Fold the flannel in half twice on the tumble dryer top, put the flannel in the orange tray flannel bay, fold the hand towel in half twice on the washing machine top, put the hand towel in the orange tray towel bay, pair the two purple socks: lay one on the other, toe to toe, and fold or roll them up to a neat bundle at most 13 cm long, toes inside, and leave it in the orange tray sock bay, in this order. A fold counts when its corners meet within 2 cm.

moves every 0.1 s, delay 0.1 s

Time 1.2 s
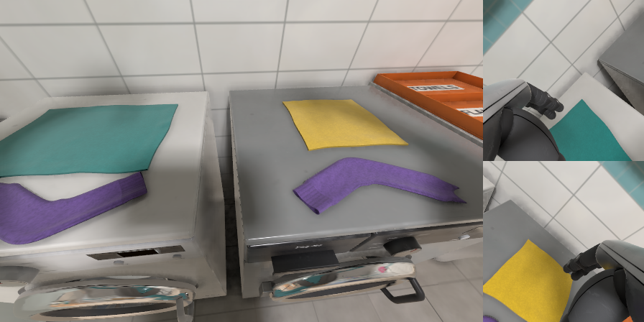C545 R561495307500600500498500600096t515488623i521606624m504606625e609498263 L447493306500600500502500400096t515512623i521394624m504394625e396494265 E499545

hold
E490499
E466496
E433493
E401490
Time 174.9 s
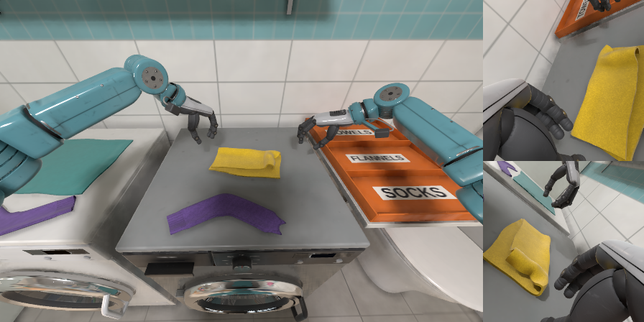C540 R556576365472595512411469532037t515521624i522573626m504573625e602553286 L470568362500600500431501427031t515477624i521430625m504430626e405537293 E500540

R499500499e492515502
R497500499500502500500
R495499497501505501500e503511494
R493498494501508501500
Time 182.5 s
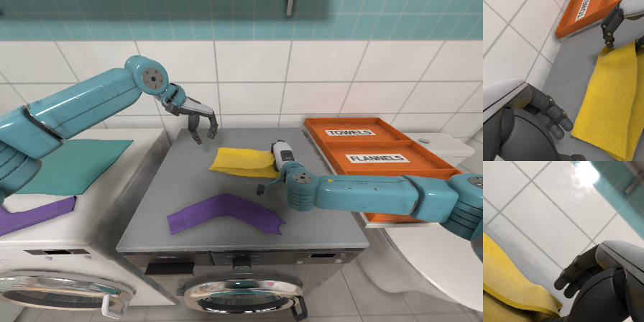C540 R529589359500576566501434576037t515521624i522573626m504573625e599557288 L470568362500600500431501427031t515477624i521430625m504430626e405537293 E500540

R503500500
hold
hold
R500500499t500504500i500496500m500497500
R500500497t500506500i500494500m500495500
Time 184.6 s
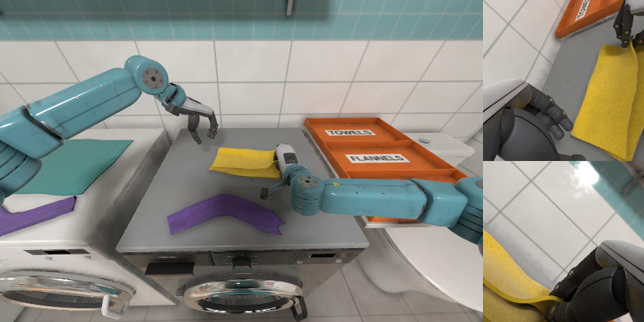C540 R530589357500576566500434576001t515535626i521551626m503552627e600557287 L470568362500600500431501427031t515477624i521430625m504430626e405537293 E500540

Rt503531487i498481491m501491494
R500499500t504538481i497475487m501487492
R500496499
R500493498e500494502
R500491496500501499500
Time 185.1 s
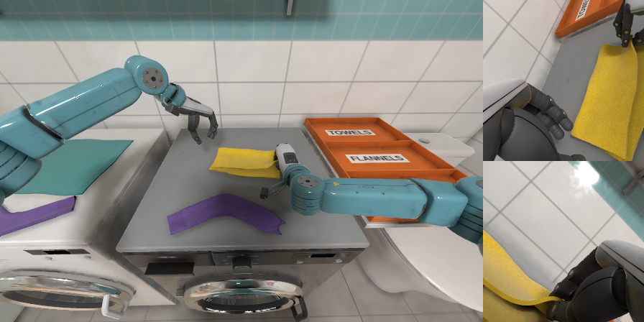C540 R530588357500575566500434575000t514538625i521550626m501553626e600556287 L470568362500600500431501427031t515477624i521430625m504430626e405537293 E500540

R499491494
R497492491
R497495488t505537482
R497498487
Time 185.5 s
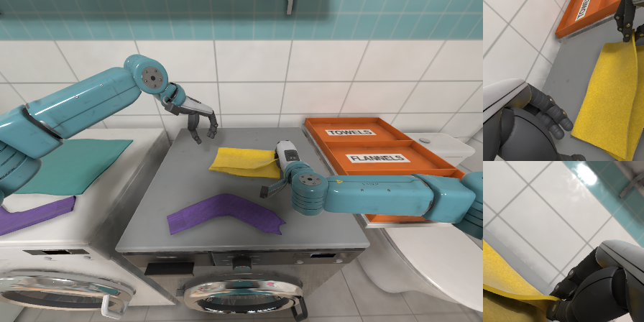C540 R529584353501575566500434575000t514538625i521550626m501553626e600555287 L470568362500600500431501427031t515477624i521430625m504430626e405537293 E500540

R497502488
R497507491
R498509494i497475487
R499507497
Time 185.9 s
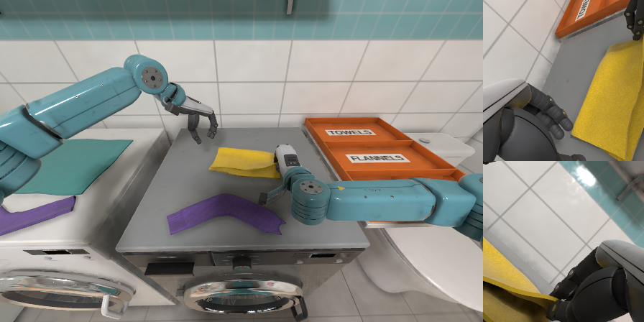C540 R528586349501576566500434576000t514538625i521550626m501553626e600557287 L470568362500600500431501427031t515477624i521430625m504430626e405537293 E500540

R499505499e499500500
hold
hold
hold
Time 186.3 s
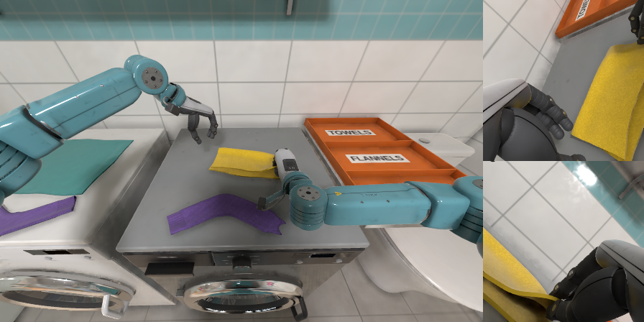C540 R528588348501575566500434575000t515538625i521550626m501553626e599557287 L470568362500600500431501427031t515477624i521430625m504430626e405537293 E500540

hold
R500497500
R500494499
R500490499
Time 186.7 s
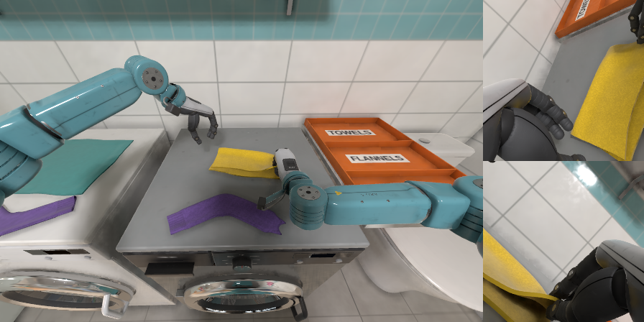C540 R528587348501576566500434576000t515538625i522550626m501553626e600557287 L470569362500600500431501427031t515477624i521430625m504430626e405537293 E500540

R499488498
R499486495
R498486492500500501500
R498488489e501493501
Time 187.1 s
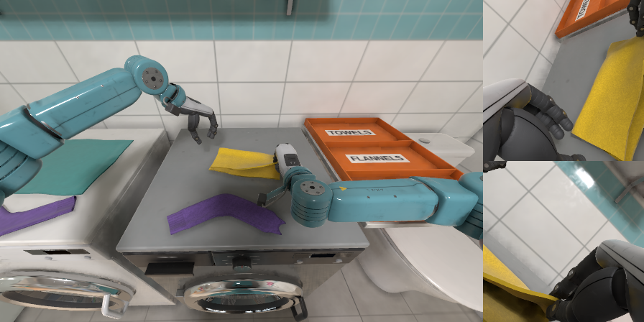C540 R527581346500576566500434576000t515538625i522550626m501553626e600555288 L470568362500600500431501427031t515477624i521430625m504430626e405537293 E500540

R498492488
R498503490
R499513495
R500517500
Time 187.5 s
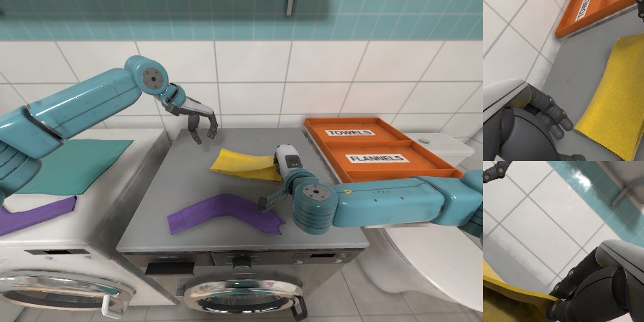C540 R527582342500575566501434575000t515538625i522550626m501553626e600555288 L470569362500600500431501427031t515477624i521430625m504430626e405537293 E500540

R502517503
R502514506
R502511509e500501500
R501508508
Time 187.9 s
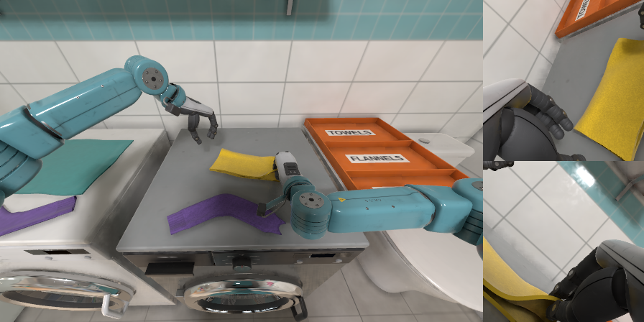C540 R527588345500576566501434576000t515538625i522550626m501553626e600558287 L470569362500600500431501427031t515477624i521430625m504430626e405537293 E500540

R500504506
R500502503
hold
hold
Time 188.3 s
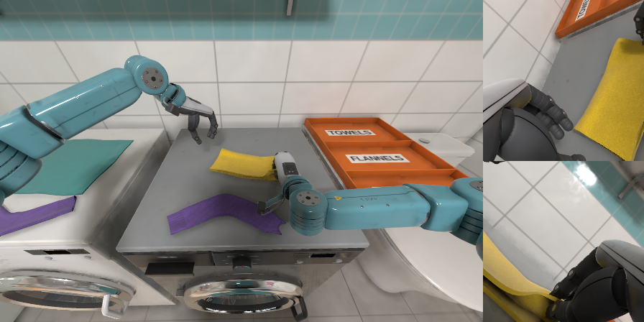C540 R527589346500576566501434576000t515538625i522550626m501553626e599558287 L470568362500600500431501427031t515477624i521430625m504430626e405537293 E500540

hold
R500500499t504533484i497479489m504489493
R500500498t502515493i499498498m503499497
R500500497501499500500t501494498i500513500m502512499
Rt500485499i500518500m501516499
R500500499500500499500t500483500i500520500m501516500
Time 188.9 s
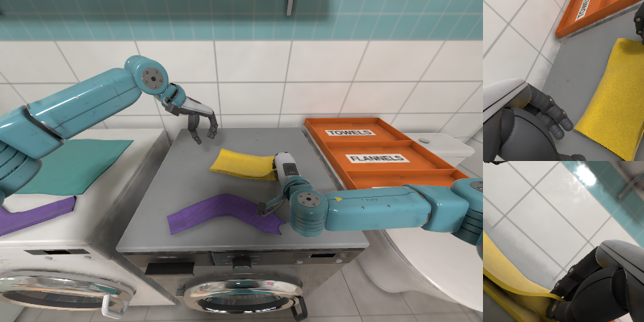C540 R527589346500575566500434575005t515537623i521556625m504559625e600558287 L470568362500600500431501427031t515477624i521430625m504430626e405537293 E500540

Rt500488501i500512500m501509500
R500500500500500500500t500496500i500503499m500502500
hold
Rt500501500
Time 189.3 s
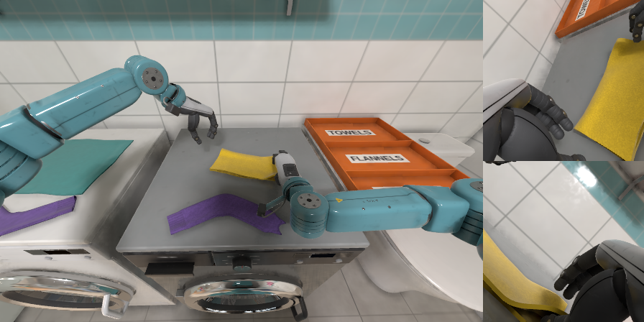C540 R527589345500575566500434575033t515523624i521571625m504571625e600558287 L470569362500600500431501427031t515477624i521430625m504430626e405537293 E500540

hold
R500500499
R501500496
R501500491
R502500486
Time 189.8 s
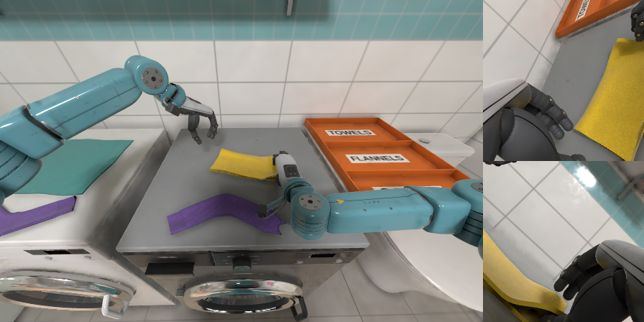C540 R528589344500575566500434575031t515524624i521570625m504570625e600559286 L470569362500600500431501427031t515477624i521430625m504430626e405537293 E500540

R502499482499500500500
R502496484496498500500e506494498
R502493488493496500500
R502489493492495500500
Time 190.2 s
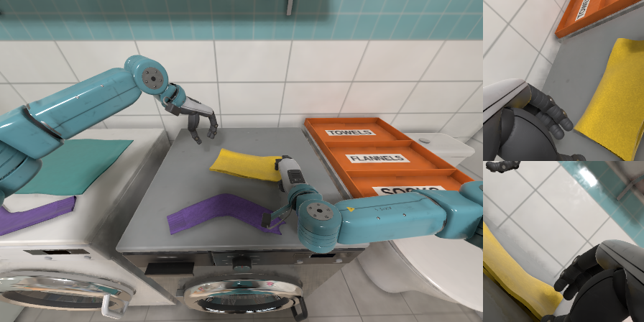C540 R528587337498578562498438578031t515524624i521570625m504570625e603556285 L470568362500600500431501427031t515477624i521430625m504430626e405537293 E500540

R501487496492494499500
R501487499492493499500
R500488500493493499500
R501489501493493499500
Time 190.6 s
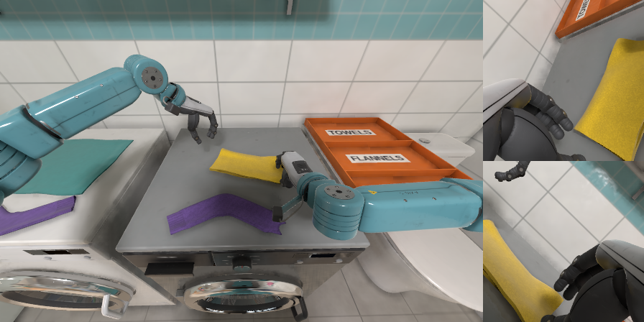C540 R529582336494585553489447584031t515524624i521570625m504570625e608550283 L470568362500600500431501427031t515477624i521430625m504430626e405537293 E500540

R500489502493493498500
R500489503494493498500
R499490502494493498500
R500490503493493498500
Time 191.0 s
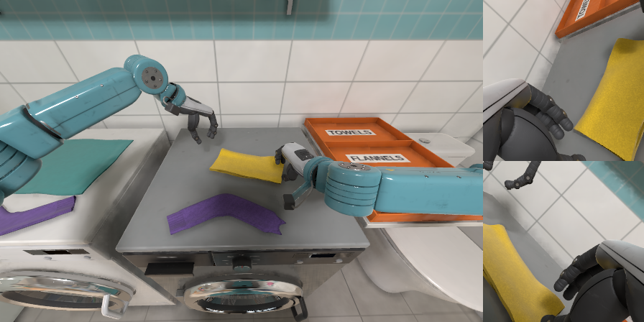C540 R528578336492590543479456587031t515524624i521570625m504570625e611544281 L470568362500600500431501427031t515477624i521430625m504430626e405537293 E500540

R499490504493492498500e504484496
R499490505494492499500
R499491505494493499500
R499492506493493498500
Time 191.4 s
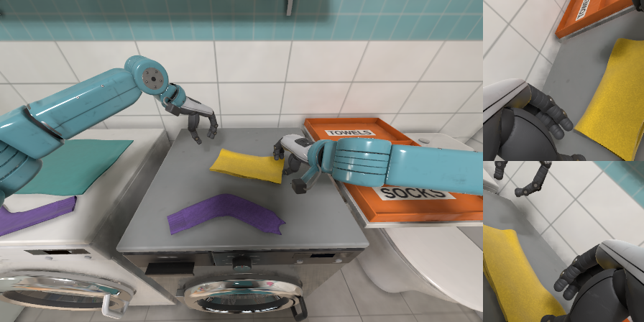C540 R528575338490594533468465588031t515524624i521570625m504570625e612539280 L470569362500600500431501427031t515477624i521430625m504430626e405538293 E500540

R498491508493493498500
R498491508494494498500
R498493507495494499500
R498495506497495500500
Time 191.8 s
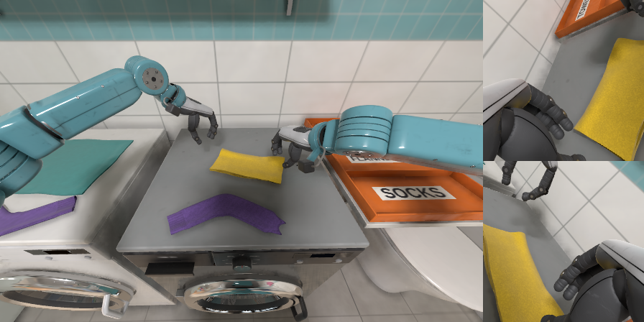C540 R527571340489597524459474587031t515524624i521570625m504570625e611535280 L470569362500600500431501427031t515477624i521430625m504430626e405537293 E500540

R499496504498497500500
hold
R500499501
hold
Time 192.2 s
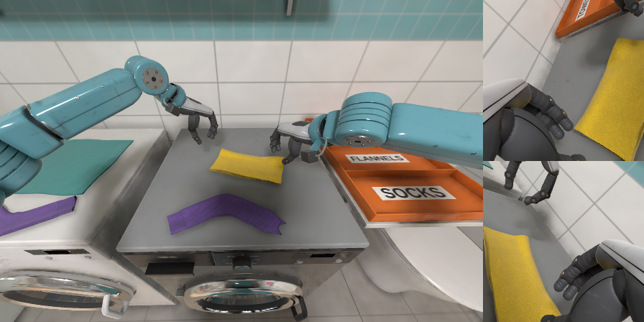C540 R527570342489597522456476587031t515524624i521570625m504570625e610534281 L470569362500600500431501427031t515477624i521430625m504430626e405537293 E500540

hold
R499501502499498499500t500496500i500504500m500504500 L497500499
R497501504499495499500t500491500i500509500m500509500 L494500497500501500500
R495500506498492498500 L491500495500503500500
R493501507497490498500 L490500494499504500500
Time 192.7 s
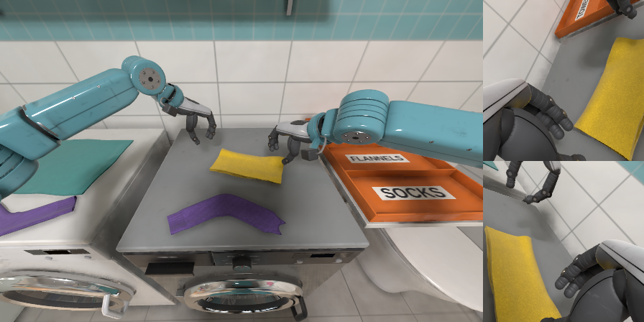C540 R526570343489598519450478584045t515517624i521577625m504577625e609534282 L467569361500600501430501429031t515477624i521430625m504430626e403538292 E500540

R491502510497488497500 L488499493499504500500
R490503511496486497500 L486499492500504500500
R489504511496485497500e486496511 L484499492500505500500
R488504511497485497500 L483500492500505500500
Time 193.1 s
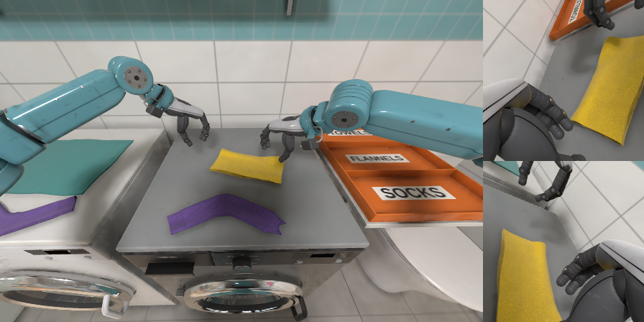C540 R522572347490599511434485573049t515515624i521579625m504579625e604533286 L462568357500600500425501433031t515477624i521430625m504430626e398539290 E500540

R487505511497485497500 L484499492499505500500
R487506511496485497500 L484498492499505500500
R486508511497485496500 L485498491500505500500
R485510512498485496500 L484499491500505501500
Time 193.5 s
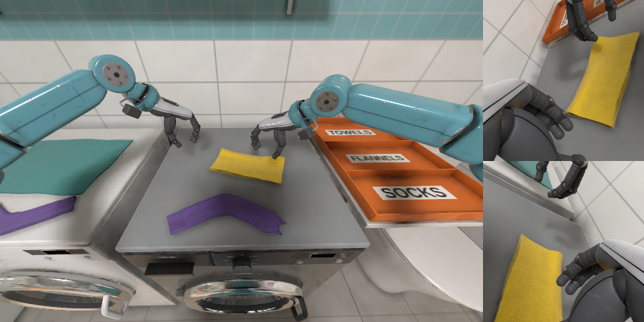C540 R516574351494600505419492558049t515515624i521579625m504579625e595534291 L455567354501600500421500439031t515477624i521430625m504430626e393540286 E500540

R484514511498485496500 L484499491500505501500e490498491
R483518511498485496500 L485499492499504500500
R483520510499486497500 L486499493499504500500
R485520510499488497500 L488500494500504500500
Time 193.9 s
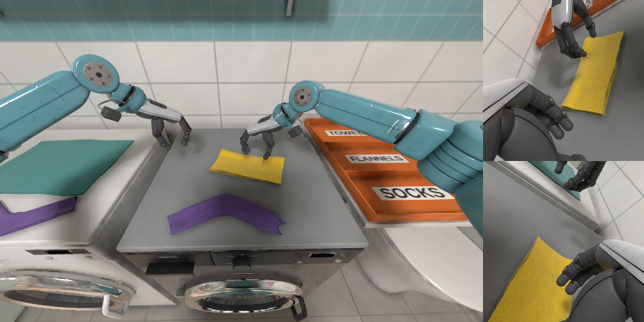C540 R509582356498600501408498538049t515515624i521579625m504579625e582540298 L448568351500600499417500444031t515477624i521430625m504430626e389540283 E500540

R489515508499492498500 L491499496500503500500
R493510504500494499500 L493499496
R497505502 L496499498500501500500
R499502501500499499500 L499500499
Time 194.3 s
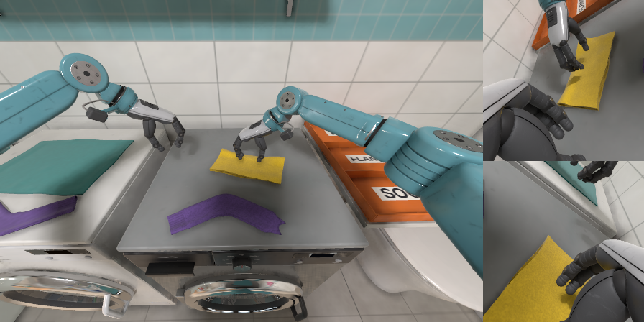C540 R506586358500600500404500529049t515515624i521579625m504579625e575542299 L445567349500600500415500447031t515477624i521430625m504430626e387541281 E500540

hold
hold
R500506500
R499511500
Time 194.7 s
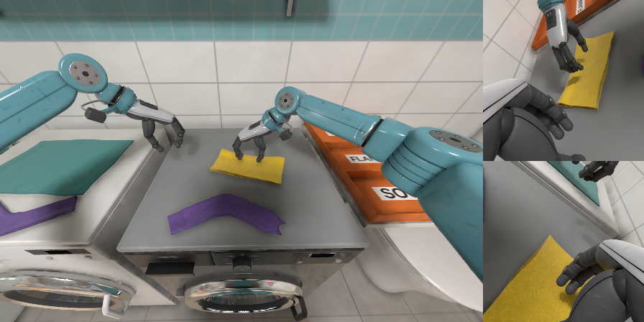C540 R506587359501600500404501529049t515515624i521579625m504579625e574543300 L445567349500600500415500447031t515477624i521430625m504430626e387541281 E500540

R498514500501500501500
R498512500
hold
R500502500
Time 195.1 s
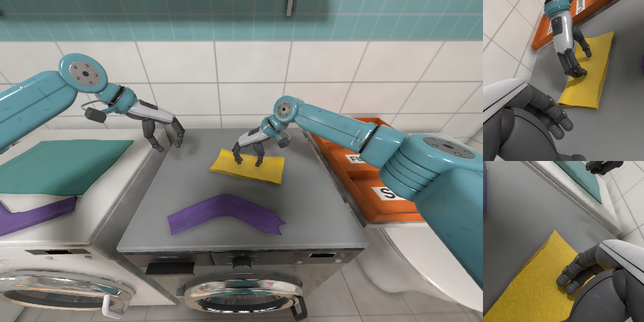C540 R505592358500600500404500529049t515515624i521579625m504579625e574545299 L445567349500600500415500447031t515477624i521430625m504430626e387541281 E500540

R500500500
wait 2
R500502500
R500503500
R500504500
R500504500
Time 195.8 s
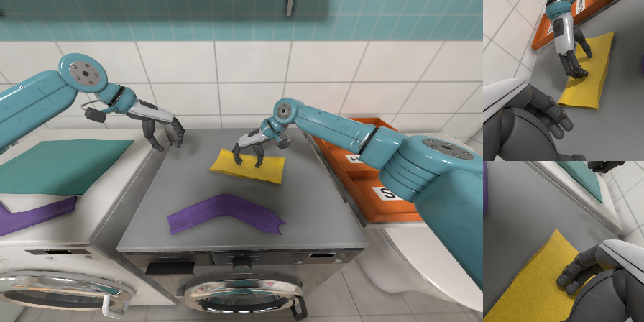C540 R505593358500600500404500529049t515515624i521579625m504579625e575546299 L445567349500600500415500447031t515477624i521430625m504430626e387541281 E500540

R500504500
R500505500
Ri500500501
hold
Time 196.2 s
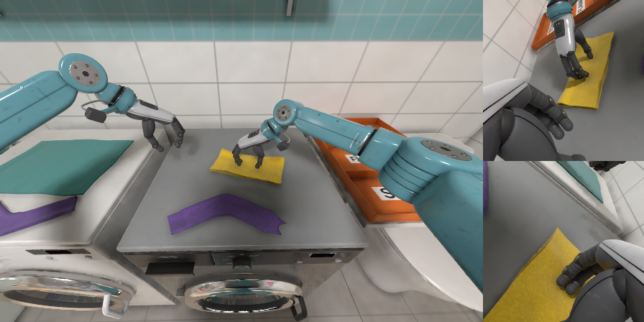C540 R505594359500600501404500529049t515515624i521578625m504579625e575547300 L445567349500600500415500447031t515477624i521430625m504430626e387541281 E500540

Ri499500501m500500501
hold
Rt499501501
Ri500501500
hold
Rt500505500i500494500m500495500
hold
Rt500506500m500495500
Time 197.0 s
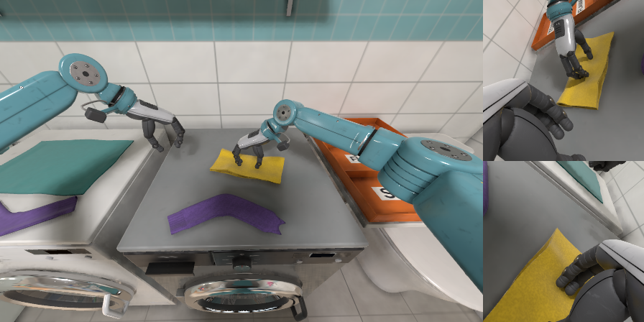C540 R505594359500600501404499529044t515516625i521575626m504575625e575546299 L445567349500600500415500447031t515477624i521430625m504430626e387541281 E500540

R501505500t500506500i500493500m500495500
Ri500493500m500495500
Rt500506500i500493500m500495500
Rt500507499i500492499m500495500
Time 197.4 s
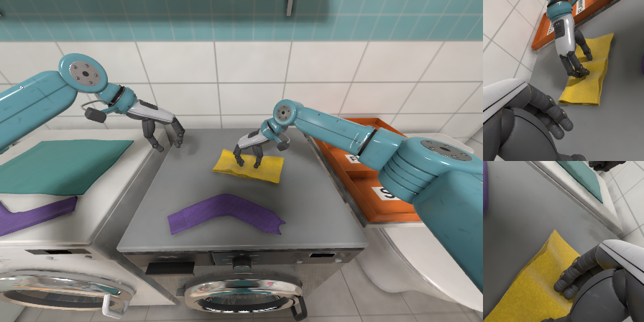C540 R505594359500600501404499529034t515520625i521569626m504570625e575547300 L445567349500600500415500447031t515477624i521430625m504430626e387541281 E500540

Rt500507499i500492499m500495500
Rt500507499i500493499m500495500
Ri500494500m500495500
Rt500505500i500495500m500495500
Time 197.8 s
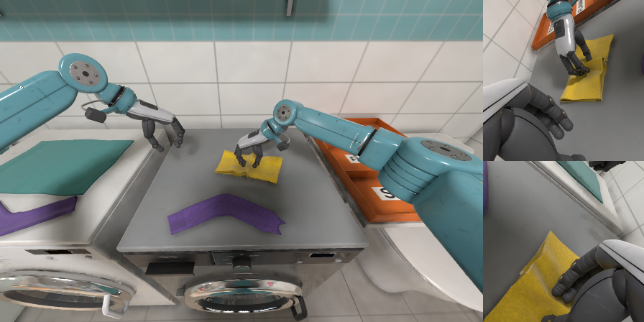C540 R505594359500600501404499529022t515525624i521562625m504564625e575547299 L445567349500600500415500447031t515477624i521430625m504430626e387541281 E500540

Rt501505500i500495500m500495500
Rt501506500i500494500m500495500
Rt501507500i500494500m500495500
Rt500508499i500493499m500495500
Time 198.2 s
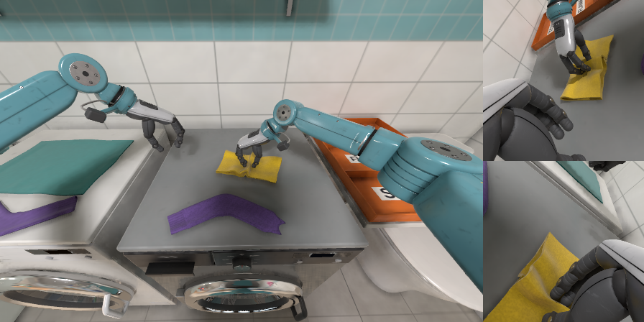C540 R505594359500600501404499529015t515528625i521557626m504559625e575547300 L445567349500600500415500447031t515477624i521430625m504430626e387541281 E500540

Rt500503499i500492499m500495500
Rm500494500
Ri500498499m500494500
Ri500499499m500494499
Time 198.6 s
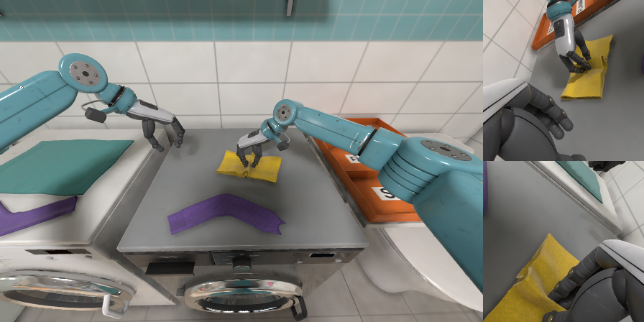C540 R505593359500600501404499529011t514527625i521552626m504554626e575546299 L445567349500600500415500447031t515477624i521430625m504430626e387541281 E500540

Rm500493499
Rt501507499i500495499m500498499
Rt501512498i500493498m501497498
Rt502515497i499491497m501497498
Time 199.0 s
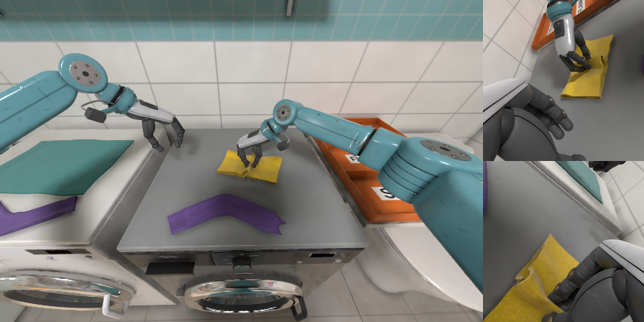C540 R505593359500600501404499529009t515527625i521551626m504552626e574546300 L445567349500600500415500447031t515477624i521430625m504430626e387541281 E500540

Rt502522494i498486494m501494497
Rt503532488i497480490m501490495
Rt505537484i497476487m501488493
hold
hold
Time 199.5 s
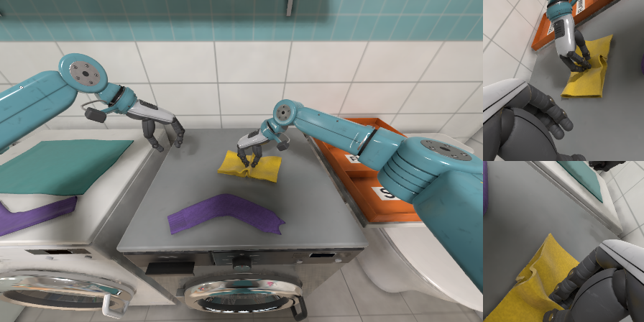C540 R505594359500600501404500530005t516530625i521549625m508551625e574546299 L445567349500600500415500447031t515477624i521430625m504430626e387541281 E500540

Rm496489494
R500505499
Rt504536485m497488494
Ri496476487m501487493
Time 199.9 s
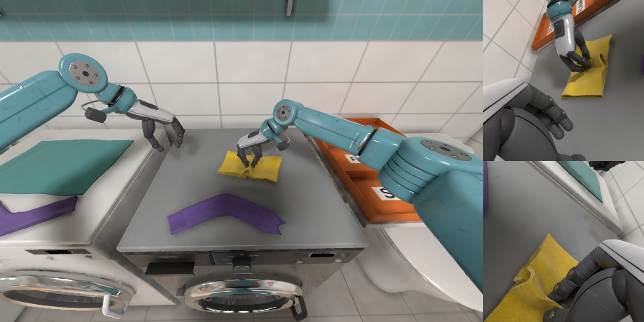C540 R505594359500600501404500530005t515530624i522549625m503551625e574546300 L445567349500600500415500447031t515477624i521430625m504430626e387541281 E500540

hold
Rt505537484
hold
hold
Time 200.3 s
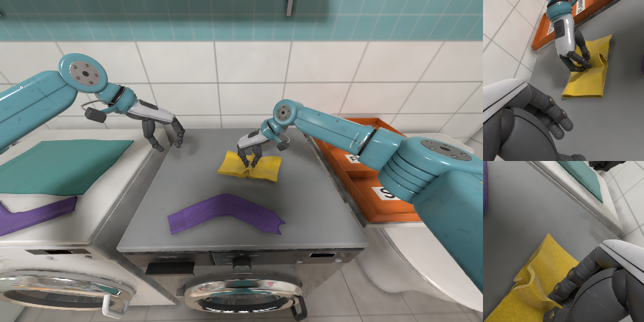C540 R505594359500600501404500530005t515530624i522549625m504551625e574546300 L445567349500600500415500447031t515477624i521430625m504430626e387541281 E500540

R500500500
R500498500
R500493500m501487493
R501486500
R501480501
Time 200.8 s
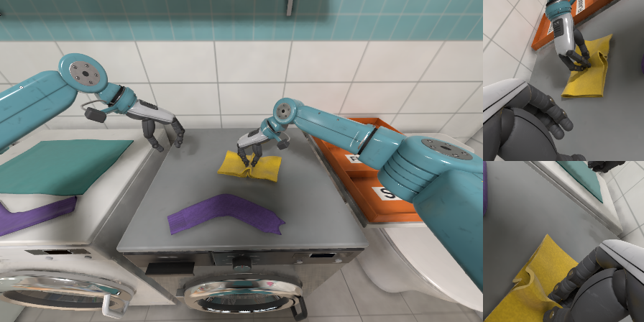C540 R505591358500600500404500529005t515530625i522549625m504551626e574545299 L445567349500600500415500447031t515477624i521430625m504430626e387541281 E500540

R501478502
R500477501499500500500
R500477501
R500477501
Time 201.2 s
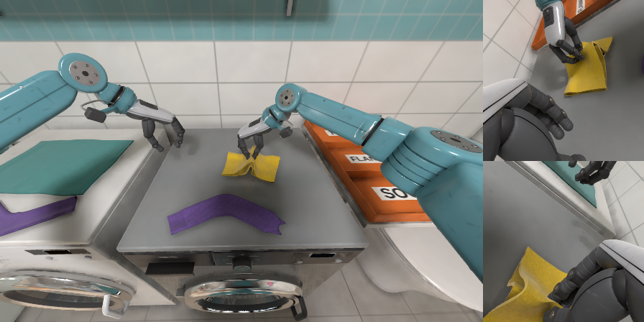C540 R505582359500600500404500530005t515530625i522549625m505551626e573540300 L445567349500600500415500447031t515477624i521430625m504430626e387541281 E500540

R500477502
R500477501
R500478501
R501480501e497486499
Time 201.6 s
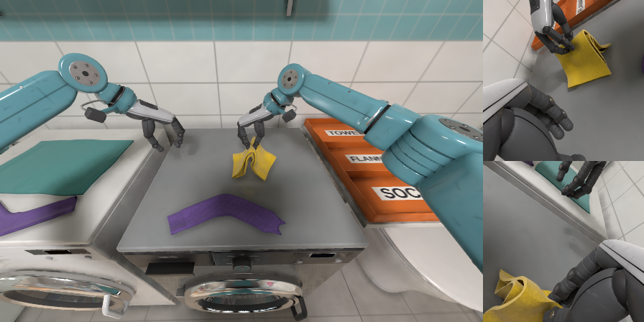C540 R505572360500600500404500529005t515530625i522549625m505551626e572536300 L445567349500600500415500447031t515477624i521430625m504430626e387541281 E500540

R501482501
R501486500
R500490500
R500495500
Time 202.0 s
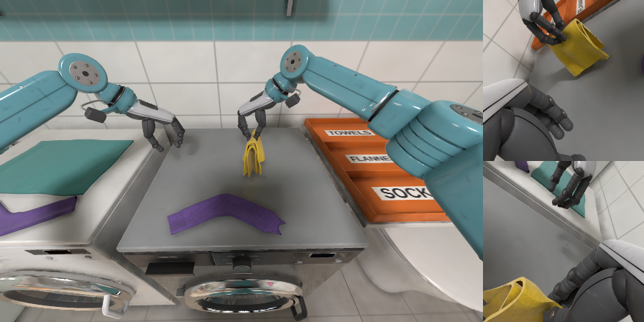C540 R506565360500600500404500530005t515530625i522549625m505551626e571532300 L445567349500600500415500447031t515477624i521430625m504430626e387541281 E500540

hold
hold
hold
hold
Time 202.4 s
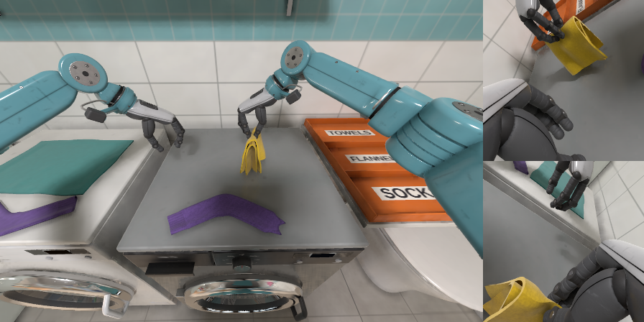C540 R506564360500600500404500530005t515530625i522549625m505551626e570531300 L445567349500600500415500447031t515477624i521430625m504430626e387541281 E500540

hold
hold
hold
hold
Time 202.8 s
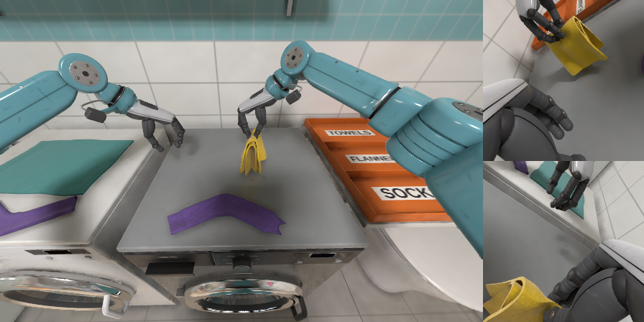C540 R506564360500600500404500530005t515530625i522549625m505551626e570531300 L445567349500600500415500447031t515477624i521430625m504430626e387541281 E500540

hold
hold
hold
hold
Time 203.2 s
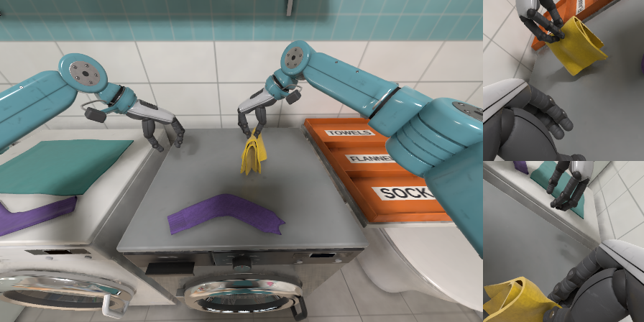C540 R506564360500600500404500530005t515530625i522549625m505551626e570531300 L445567349500600500415500447031t515477624i521430625m504430626e387541281 E500540

hold
hold
hold
hold
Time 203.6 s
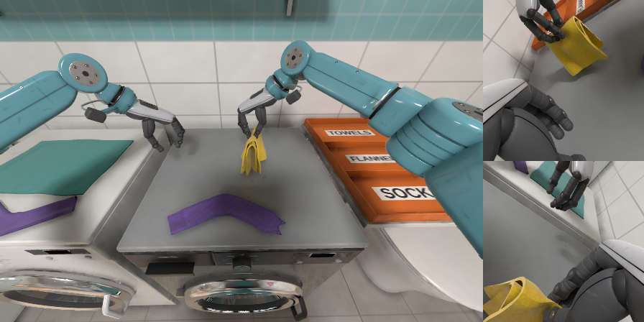C540 R506564360500600500404500530005t515530625i522549625m505551626e570531300 L445567349500600500415500447031t515477624i521430625m504430626e387541281 E500540

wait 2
R500499501500502500500
R500499503501503501500
R500498505501505503500
R500497506502506504500
R500497508502508504500
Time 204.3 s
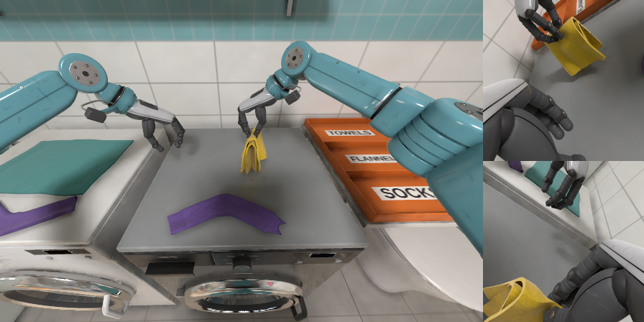C540 R506564361497600501406497535005t515530624i522549625m505551626e572532299 L445567349500600500415500447031t515477624i521430625m504430626e387541281 E500540

R500496509503509504500
R499497509503510504500
R499497508503510504500
R499497508503509505500
